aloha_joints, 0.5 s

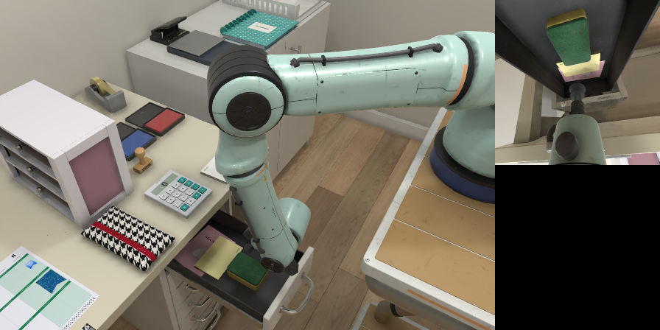R joints -39 85 1 111 28 -45 13, 645 98 630, 51 0 -86, -1 100 0, 40. Camera 321 601 1458, 40 -62 -68, -84 -54 0
[-0.673, 1.483, 0.016, 1.942, 0.487, -0.779, 0.228, 1.00]

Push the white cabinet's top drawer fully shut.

[-0.878, 1.662, 0.156, 2.070, 0.735, -1.360, 0.350, 1.00]
